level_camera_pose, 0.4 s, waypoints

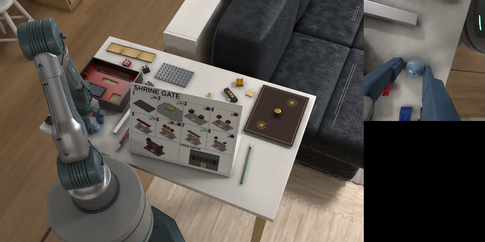R -477 1359 900, -5 100 -8, -54 -10 -83, 49. Base. Camera 1376, -6 82 56, 100 7 0
R381840475495600492446490417049 B500500500

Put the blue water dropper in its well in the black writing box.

R381840475495600492445491417009
